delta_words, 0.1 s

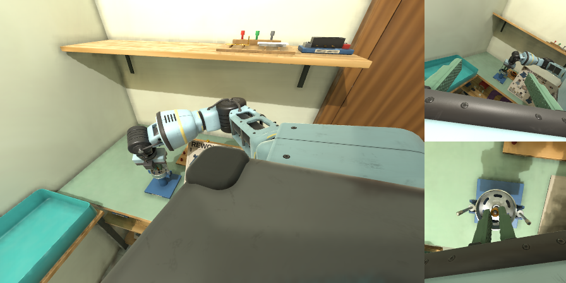R -235 499 446, -2 95 31, 100 0 7, 14. L -370 160 -279, -17 7 98, 96 -21 18, 110. Base. Head -61 39. Camera 631, 0 63 78, 100 0 0

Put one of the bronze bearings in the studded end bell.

R down 2 close 7 L right 0 B500500500
